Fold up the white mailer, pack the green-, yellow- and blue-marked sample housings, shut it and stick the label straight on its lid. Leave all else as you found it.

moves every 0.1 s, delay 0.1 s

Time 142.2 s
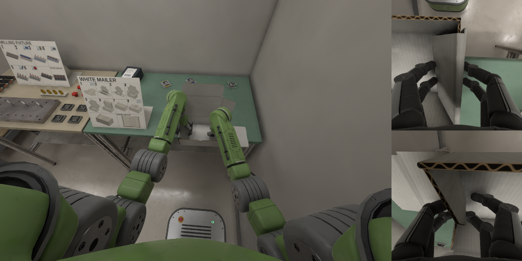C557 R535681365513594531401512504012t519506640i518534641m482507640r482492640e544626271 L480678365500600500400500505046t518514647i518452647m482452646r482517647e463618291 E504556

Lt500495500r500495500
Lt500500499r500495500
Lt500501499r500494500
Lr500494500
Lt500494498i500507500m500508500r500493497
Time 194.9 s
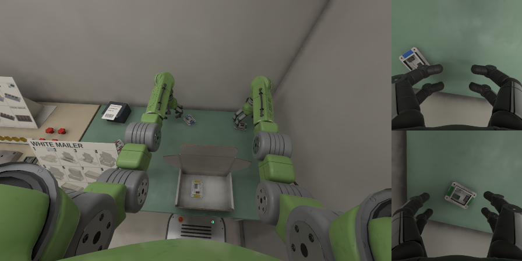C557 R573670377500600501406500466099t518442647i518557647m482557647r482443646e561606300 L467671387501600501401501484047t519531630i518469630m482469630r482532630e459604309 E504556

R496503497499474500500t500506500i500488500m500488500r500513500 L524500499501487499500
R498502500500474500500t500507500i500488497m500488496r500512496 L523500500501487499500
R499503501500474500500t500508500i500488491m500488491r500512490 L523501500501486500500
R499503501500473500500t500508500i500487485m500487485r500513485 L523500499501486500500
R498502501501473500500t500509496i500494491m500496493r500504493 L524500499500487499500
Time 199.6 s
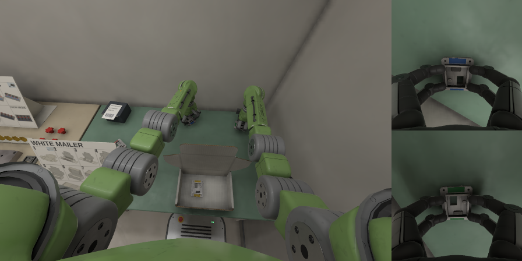C557 R570683379501600500472500404039t518473630i518527630m482528630r482474630e560611303 L491683390501600501420501440039t518528630i518473630m482473630r482527630e472599317 E504556

Rt500508497m500488496r500511496
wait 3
R500500498 L500499498
R500496498 L500496498
R500493498 L500493498
R500490499 L500490497t500496498i500504499m500505499r500496499
R499488498 L499489496i500505498m500506498r500495499e500500498
R500488497 L497488495500501500500t500495498i500507498m500507498r500494499e499503498
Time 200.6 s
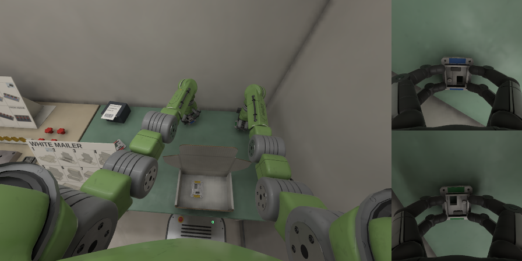C557 R570680378500600500472500404038t518473630i518527630m482527630r482473630e559611301 L491680389501600501420501440038t518527630i518473630m482473630r482527630e471600315 E504556

R503488494500497500500 L488478493501508500500m500508497r500493498
R507487493500494500500 L476470490502515500500t500494497i500509497m500509496r500492497
R509486492500493500500 L463475489501521500500m500510496r500491497
R510486491500493500500 L455486491500525501500t500493497i500510497
R510487491500493500500 L451494492499527501500i500511496m500511495r500490496
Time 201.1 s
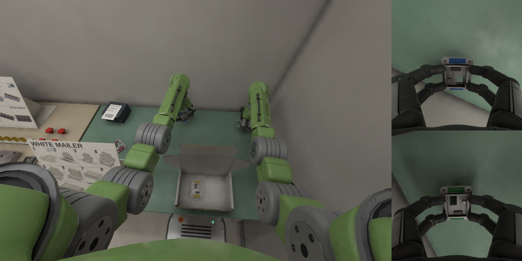C557 R574674375500600501481501402038t518473630i518527630m482527630r482473630e561612298 L478670386501600503406502465038t518527630i518473630m482473630r482527630e463606307 E504556

R510488491499493500500 L451496493498527501500
R510488492499492500500 L451497493498526501500
R510489493500493500500 L455498493498524501500
R506492495500496500500 L471499495499515501500
L489498497500506501500
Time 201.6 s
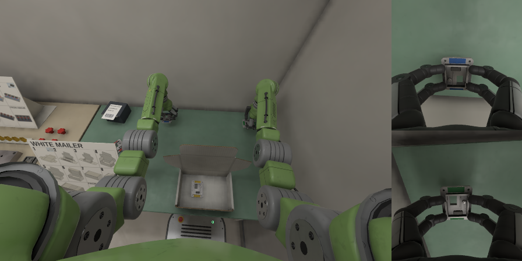C557 R579669372500600500492500400038t518473630i518527630m482527630r482473630e563612296 L456669383501600500400501506038t518527630i518473630m482473630r482527630e454609305 E504556

L499499498
hold
hold
hold
B497500500
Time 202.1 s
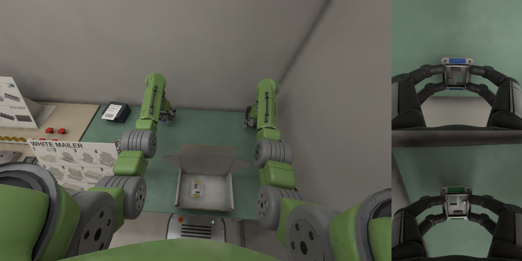C557 R579669372500600500493500400038t518473630i518527630m482527630r482473630e563611296 L455669383500600500400500507038t518527630i518473630m482473630r482527630e453609305 E504556

B488500500
R500498497 B474500500
B460501499
B450501499
B441501499
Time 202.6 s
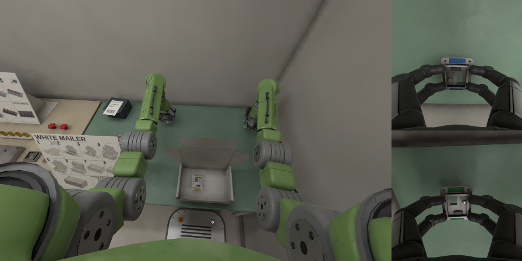C557 R579669370500600500492500400038t518473630i518527630m482527630r482473630e563612293 L455669381500600500400500507038t518527630i518473630m482473630r482527630e453609302 E504556

B436500500
B434501500
B437501499
B442501499
B449500499
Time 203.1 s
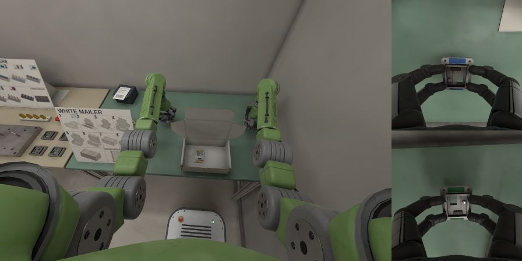C557 R579669372500600500492500400038t518473630i518527630m482527630r482473630e563611297 L455669383500600500400500507038t518527630i518473630m482473630r482527630e454609306 E504556

B459500500
B472500500
B486500500
hold
hold
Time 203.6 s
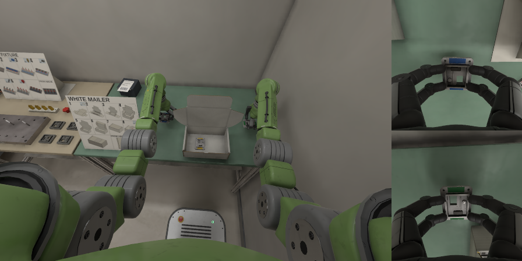C556 R579669373500600500492500400038t518473630i518527630m482527630r482473630e563611299 L455669384500600501400500507038t518527630i518473630m482473630r482527630e454609308 E504556

hold
hold
hold
hold
hold
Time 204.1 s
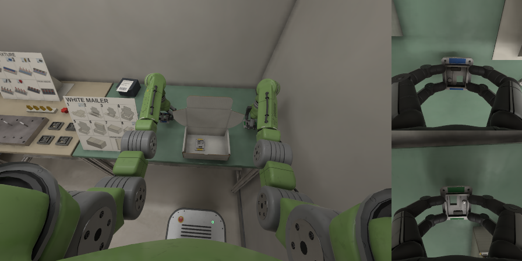C557 R579669372500600500492500400038t518473630i518527630m482527630r482473630e563612296 L455669383500600500400500507038t518527630i518473630m482473630r482527630e454609305 E504556

hold
hold
hold
R500499488 L497499475t500492496i500512495m500512495r500489496
R500499477 L495498450500499500500
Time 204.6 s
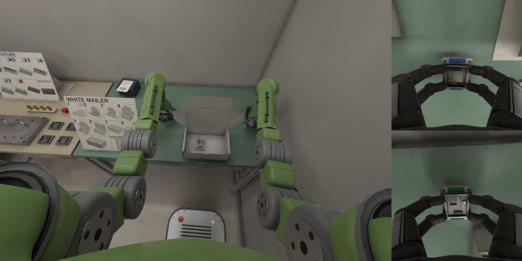C557 R579669370500600500492500400038t518473630i518527630m482527630r482473630e563612294 L455669379500600500400500507038t518527630i518473630m482473630r482527630e453611301 E504556

R499498471 L495498436
R499496472500499500500 L496494437
R499499475 L498487441
R499501478 L503478449
R499502478 L516474458499499500500
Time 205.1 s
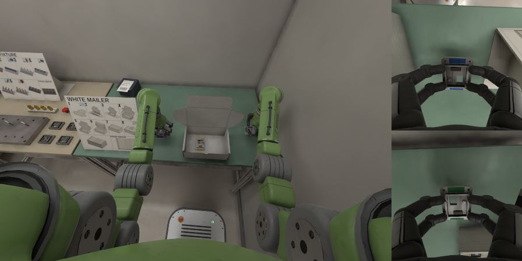C557 R579669358500600500493500400038t518473630i518527630m482527630r482473630e562618284 L454664351500600502400500506038t518527630i518473630m482473630r482527630e453618274 E504556

R499501477500499500500 L529475466500499499500
R499500476 L544481477501500499500
R499497476 L554488488502501500500
R497494476 L559492494502500500500e514498503
R495491478500500500500 L559494497502500499500
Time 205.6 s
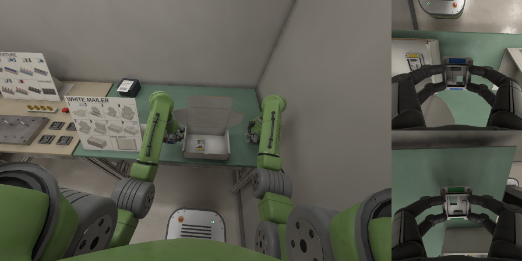C557 R578668346500600501494501400038t518473630i518527630m482527630r482473630e560621273 L476655341499600505400499505038t518527630i518473630m482473630r482527630e458615266 E504556

R494489481501500500500 L559498498
R492486483 L559501499
R492483483501500500500t500508496i500487495 L559502498
R491482484502500500500 L559502498
R491482484 L560503498499500499500
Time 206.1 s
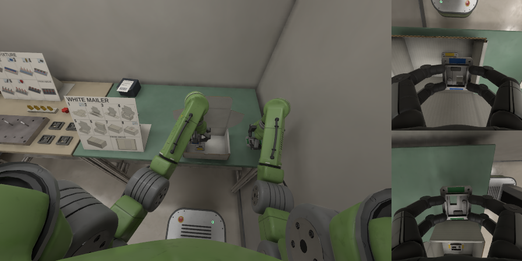C557 R575661337501600504494504400038t518473630i518527630m482527630r482473630e557620263 L507656340499600506400499505038t518527630i518473630m482473630r482527630e469612272 E504556

R491484485501499500500 L557503499
R494490491 L537501500
hold
R498499499
L498499499
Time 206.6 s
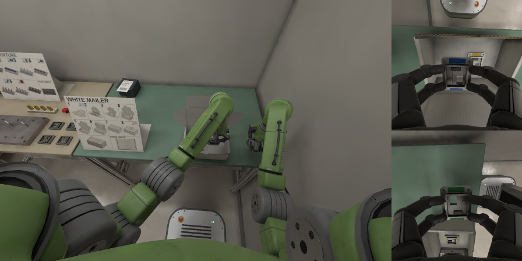C557 R572657334501600505495505400038t518473630i518527630m482527630r482473630e555619259 L523657340500600505400500505038t518527630i518473630m482473630r482527630e476609277 E504556

hold
hold
L501515505498500500500
L503531510496500500500
L502539509
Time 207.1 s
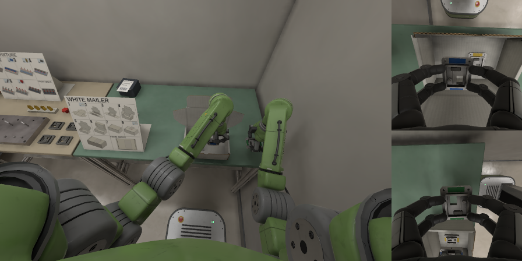C557 R572657334501600505495505400038t518473630i518527630m482527630r482473630e555619260 L524663342500600502400500505038t518527630i518473630m482473630r482527630e478611280 E504556

L500537506498500500500
L498531502
L498523500
Re500499501 L498520499e499513500
L499519499
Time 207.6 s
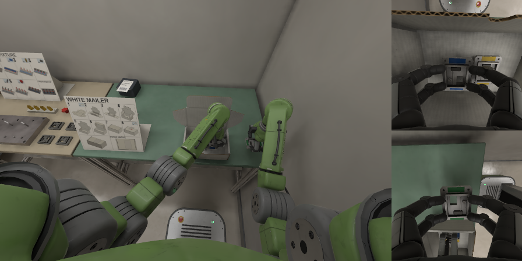C557 R572656334501600505495505400038t518473630i518527630m482527630r482473630e555618259 L524679344500600500400500505038t518527630i518473630m482473630r482527630e478616281 E504556

L499512499
L498503500
L493500499
L488499499
L485499499
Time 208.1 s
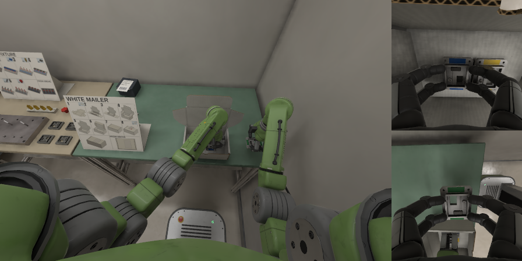C557 R572656334501600505495505400038t518473630i518527630m482527630r482473630e555618259 L521681344500600500400500506038t518527630i518473630m482473630r482527630e477618280 E504556

L484499500
L483499500
L484499500
L487501499
L492502500
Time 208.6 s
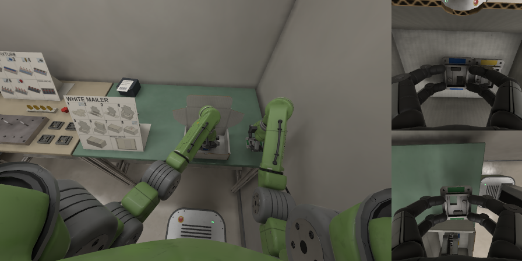C557 R572656334501600505495505400038t518473630i518527630m482527630r482473630e556618259 L514681344500600500400500506038t518527630i518473630m482473630r482527630e473619278 E504556

L495502499
L497502499
hold
hold
L519469494500500500500
L535443491501500500500
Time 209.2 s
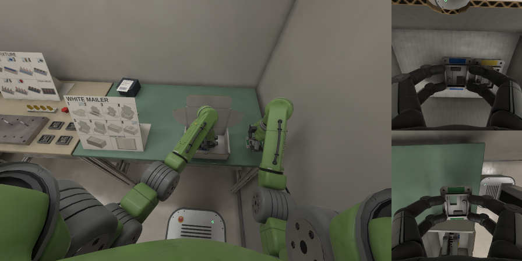C557 R572656334501600505495505400038t518473630i518527630m482527630r482473630e555618259 L513681344500600500400500505038t518527630i518473630m482473630r482527630e474618279 E504556

L531462495501500500500
L512507499
L502526502498500500500
L499522503
L499519501
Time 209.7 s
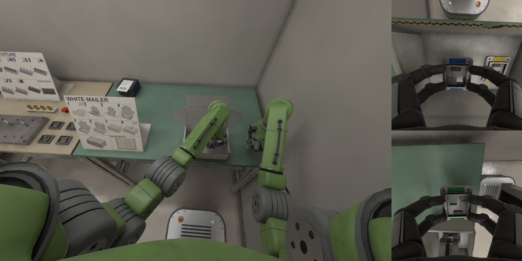C557 R572656334501600505495505400038t518473630i518527630m482527630r482473630e555618259 L523675343500600500400500505038t518527630i518473630m482473630r482527630e478615281 E504556

L500518500
L500511499
L498504499
L493499499
L488499499
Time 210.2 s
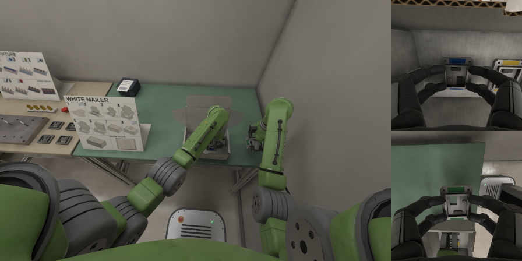C557 R572656334501600505495505400038t518473630i518527630m482527630r482473630e555618259 L523681344500600500400500505037t518527630i518473630m482474630r482526630e477617281 E504556

L485499500
L484499501
L484499500
L485499500
L487501500i499514494m500503499r499493497
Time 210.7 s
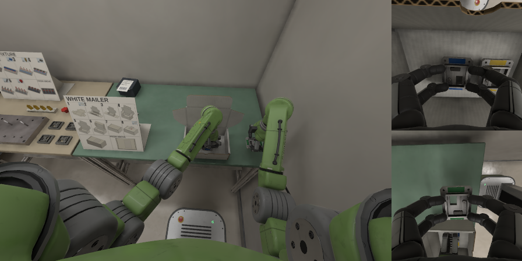C557 R572656334501600505495505400038t518473630i518527630m482527630r482473630e556618259 L516681344501600500400501506037t518525629i518472631m482483626r482524629e474619279 E504556

Ri500487494m500489496r500511497 L491503500
Lt500493499i500515495m500504500r500489496
Lt500494500i500507499m500505500r500491498
Li500505501m500506500
Lt500495500i500505500m500506499r500494499
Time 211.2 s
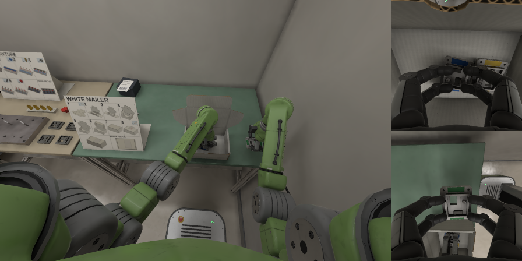C557 R572656334501600505495505400038t518473630i518527630m482527630r482473630e556618259 L513682345500600500400500505011t518516627i518488625m482488626r482512625e473619279 E504556

Lt500495500i500505500m500506499r500495500
Lt500494500i500505499m500505499r500495500
Lt500495500i500505500m500505500r500495500
Lt500495499i500505499m500505499r500494499
Lt500495499i500505499m500506498r500493498
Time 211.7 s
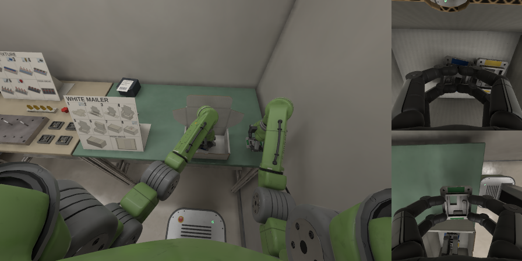C557 R572656334501600505495505400038t518473630i518527630m482527630r482473630e555618259 L513682345500600500400500506000t518508627i518495626m482494626r482507627e473619279 E504556

Lt500495499i500506499m500507498
L499496499t500500504i500498505m500499504r500501504
L499485499t500498503i500501504m500501504r500499503
L498472499t500497501m500502502r500498502
L497465497t500497498i500504498m500504498r500496498
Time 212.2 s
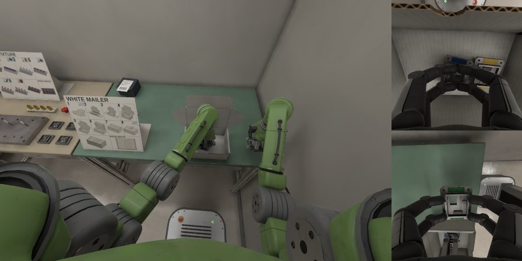C557 R572656334501600505495505400038t518473630i518527630m482527630r482473630e555618259 L513676344500600500400500506000t518507631i518494631m482493631r482507631e472617278 E504556

L496463494501500500500t500493495i500510494m500510494r500490494
L493456491502500500500t500491494i500513492m500513492r500487492
R495498499 L487453489503504500500
R481497501 L471466491503518501500
R467495503 L455484493503532502500
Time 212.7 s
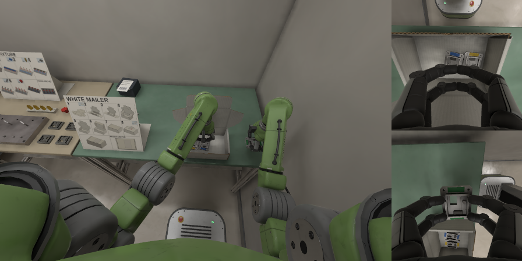C557 R569656334501600505495505400038t518473630i518527630m482527630r482473630e554617259 L506656341501600505401500516000t518506630i518495630m482495630r482506630e468611273 E504556

R460495504 L447494495502539503500r500488492
R459495504500501500500 L448495497503541503500
R460498505 L454497498503543503500
R462499505501501501500 L461500499503544503500
R463502505501501501500 L466503501503544504500
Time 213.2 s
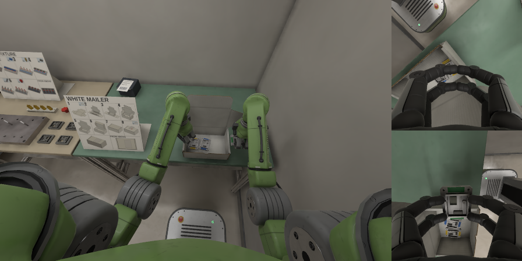C557 R549654337501600505494505400038t518473630i518527630m482527630r482473631e551615260 L483653340503599510438494578000t518506630i518495630m482495630r482506630e459618265 E504556

R462504506500502501500 L468504501504543504500
R461506506 L469503500504543503500
R463505504500502501500 L471502500503539503500
R477503501 L482501500502524502500
hold
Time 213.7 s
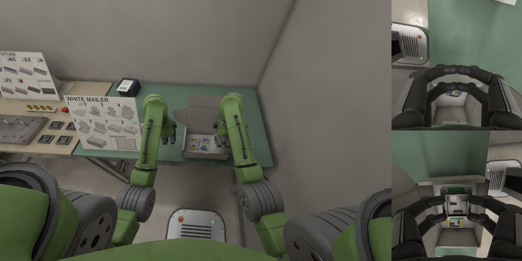C557 R532657339501600505490505401038t518473630i518527630m482527630r482473631e546615264 L468655341506599513500487599000t518506630i518495630m482495630r482506630e455624263 E504556

hold
hold
hold
hold
R500499500
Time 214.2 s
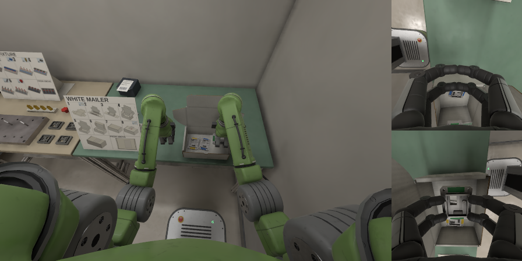C557 R531657339500600505490505401038t518473630i518527630m482527630r482473631e546615264 L468655341506599513501487599000t518506630i518495630m482495630r482506630e455624263 E504556

R501499500
hold
hold
R500502499 L501499499
R501514504498498500500
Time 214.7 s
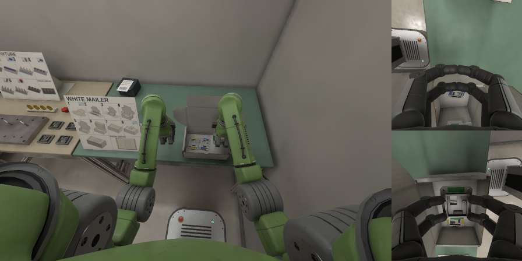C557 R532657340500600505490505401038t518473630i518527630m482527630r482473631e546615264 L468655341506599513501487599000t518506630i518495630m482495630r482506630e455624263 E504556

R501528509496496500500
R501536508497497500500
R501537504498499500500
R501531500
R501523499
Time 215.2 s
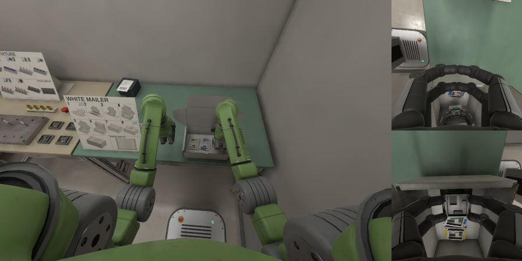C557 R532674342500600499494499400038t518473630i518527630m482527630r482473631e546621267 L468655341506599513501487599000t518506630i518495630m482495630r482506630e455624263 E504556

R500520498t500509495i500488495m500489496r500512495
R500518499
R500512499
R499504499
R498501499
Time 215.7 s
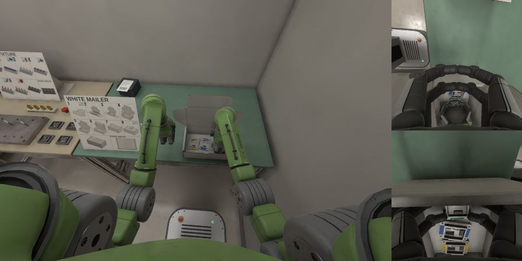C557 R532682343500600500494500400038t518473630i518527630m482527630r482474630e546624267 L468655341506599513501487599000t518506630i518495630m482495630r482506630e455624263 E504556

R497501499
R496501498
R497502498
R498502498
hold
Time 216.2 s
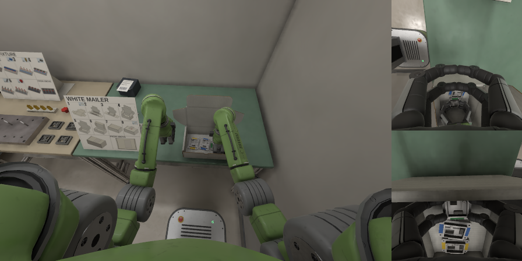C557 R531682343500600500494500400038t518473630i518527630m482527630r482474630e546624267 L468655341506599513501487599000t518506630i518495630m482495630r482506630e455624263 E504556

hold
hold
R502468498501500499500
R504442498
R503463500
R502508499499500500500
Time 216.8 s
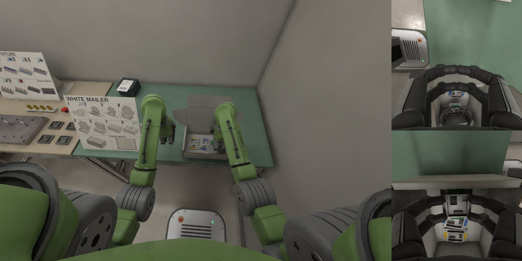C557 R532668343500600502494502400038t518473630i518528630m482528631r482474630e546619267 L468655341506599513501487599000t518506630i518495630m482495630r482506630e455624263 E504556

R501528499
R501524500
R501521499
R501518498
R500511498
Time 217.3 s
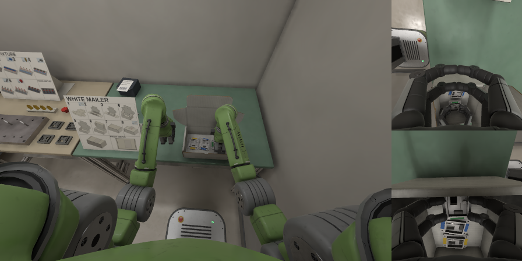C557 R532680342500600500494500400038t518473630i518528630m482528631r482474630e546624267 L468655341506599513501487599000t518506630i518495630m482495630r482506630e455624263 E504556

R499504498
R498501499
R497501499
R496502499
R497503499
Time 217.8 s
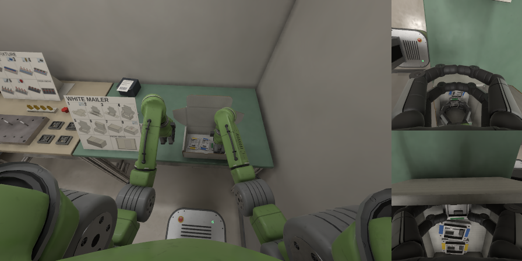C557 R531682343500600501494501400038t518473630i518528630m482528630r482474630e546624267 L468655341506599513501487599000t518506630i518495630m482495630r482506630e455624263 E504556

hold
hold
R499501498t500506497i500490497m500491498r500509497
R499500498t500502499i500496499m500497499r500503499
R500499498t500499500i500501500m500501500r500499500
R500495498
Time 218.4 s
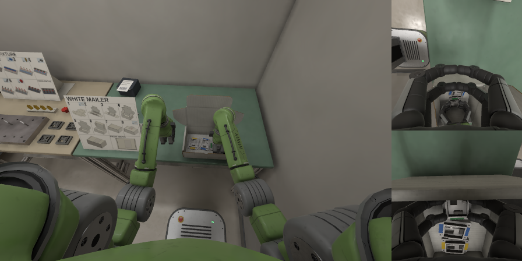C557 R531682343500600500494500400038t518473630i518527630m482527630r482474630e546624267 L468655341506599513501487599000t518506630i518495630m482495630r482506630e455624263 E504556

R500485499t500498500i500503500m500503500r500498500
R499474500t500496500i500504500m500503500r500496500
R499468499i500502500
R500466497i500501500
R501461490504500500500
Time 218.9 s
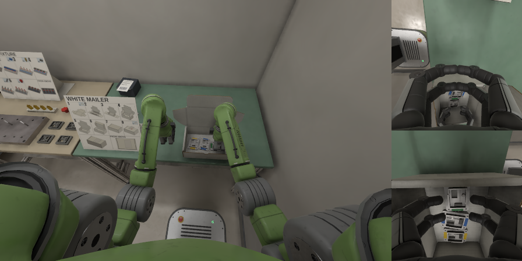C557 R531671342500600501494501400046t518469630i518531630m482530630r482470630e545619267 L468655341506599513501487599000t518506630i518495630m482495630r482506630e455624263 E504556

R501457481508500499500r500499500e503495476
R501462467514500499500
R501471459518500499500 L500499498
R502484469513500499500
hold
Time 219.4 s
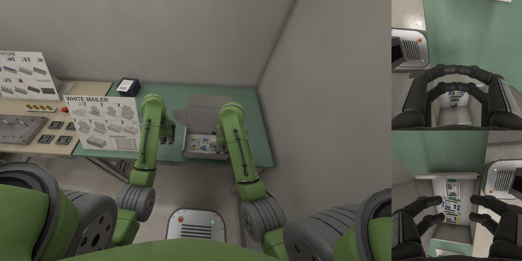C557 R531652330501597523494523403046t518468630i518531630m482531630r482469630e549621245 L468655341506599513501487599000t518506630i518495630m482495630r482506630e455624263 E504556

hold
R500501502
hold
R500494498e500495500 L500494498e500495500
R500486497e500487500 L500485497e500487500
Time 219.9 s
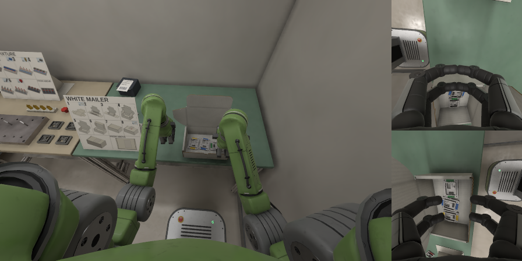C557 R531652329502597524494524403046t518468630i518531630m482531630r482469630e549620245 L468655341506599513501487599000t518506630i518495630m482495630r482506630e455623263 E504556

R500478497e500480501 L500477498e500480501
R500475498e500477501 L500475499e500477502
R500476500e500477501 L500476500e500476501
R500481500e500479500 L500480500e500479500
R500489499e500486499 L500488499e500487499
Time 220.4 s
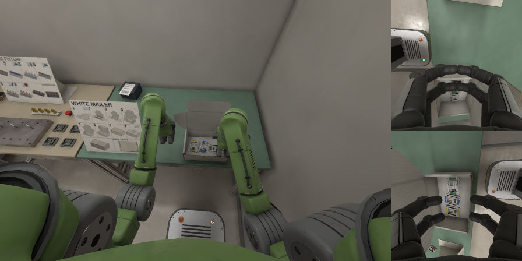C557 R531652329502597524494524403046t518468630i518531630m482531630r482469630e549620246 L468654341506599513501487599000t518506630i518495630m482495630r482506630e455623264 E504556

hold
hold
hold
hold
hold
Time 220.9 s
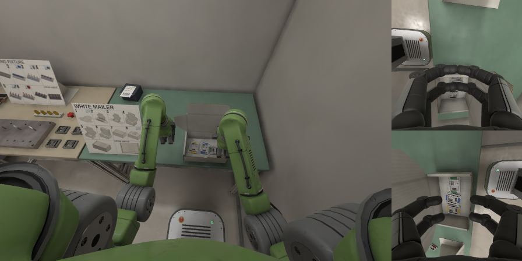C557 R531652329502597524494524403046t518468630i518531630m482531630r482469631e549621245 L468655341506599513501487599000t518506630i518495630m482495630r482506630e455624263 E504556

Rt500499503i500503503m500503503r500498503
Rt500491510i500513511m500513511r500488511
R500499499t500476516i500528516m500528516r500472516
Rt500467514i500534513m500534513r500466513
Rt500473506i500528505m500528505r500472505
Rt500483500i500516500m500516500r500484500
Rt500491498r500494499
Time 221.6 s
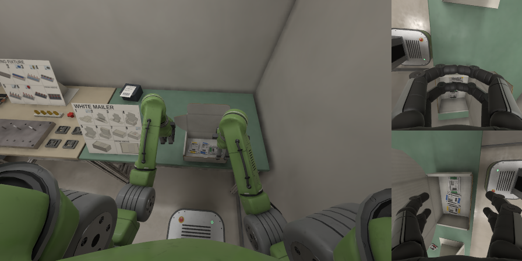C557 R531652329502597524494524403122t518433648i518571647m482571647r482430647e549621245 L468655341506599513501487599000t518506630i518495630m482495630r482506630e455624263 E504556

Rt500495499
hold
Lt500496499i500509497m500508497r500491497
Lt500510511i500492512m500492511r500508511
Lt500538520i500461520m500461520r500539520
